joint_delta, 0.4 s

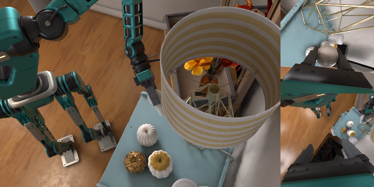R joints 156 1 -102 70 -24 105 -110, 280 47 1356, 0 0 -100, 0 100 0, 94. L joints 54 115 -117 127 -65 -29 37, 274 466 885, 82 6 -57, 57 -24 79, 59. Torso joints 226. Camera 684 348 1809, -44 7 -89, 35 93 -10

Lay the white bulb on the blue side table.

L444391470485645305245496
